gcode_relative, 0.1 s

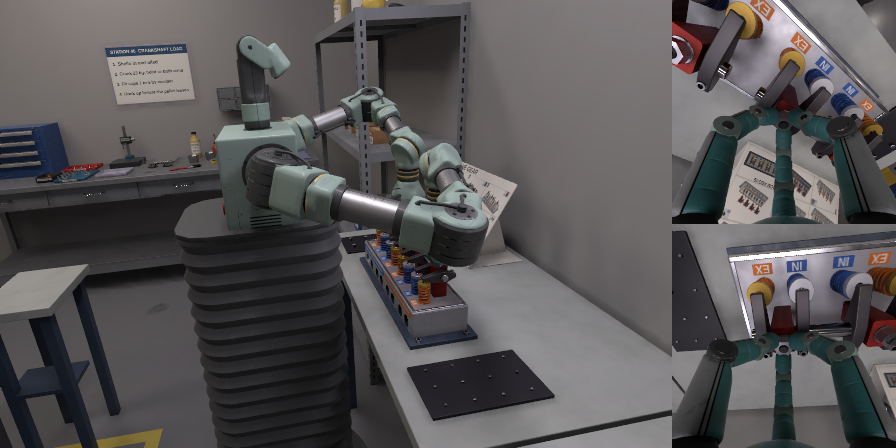R 423 -164 177, 0 0 -100, 57 82 0, 12, tips 0 -14 145, 12 7 145, -12 6 146. L 424 60 177, 0 1 -100, -93 38 0, 12, tips 0 13 147, 13 -7 146, -12 -7 147. Base. Camera 34 -1056 625, 15 93 -34, 98 -18 -6

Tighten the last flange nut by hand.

T1 G91 G1 X0.8 Y-0.3 Z-0.2 A0.0 B0.0 C11.8 S13.2
T1 M100 (thumb) 0.0 -2.2 -0.9
T1 M100 (index) 1.9 1.3 0.0
T1 M100 (middle) -2.3 0.8 0.1
T2 G91 G1 X0.0 Y0.0 Z0.0 A0.0 B0.0 C11.8 S12.6
T2 M100 (index) 2.3 -0.5 0.1
T2 M100 (middle) -2.0 -1.3 0.1
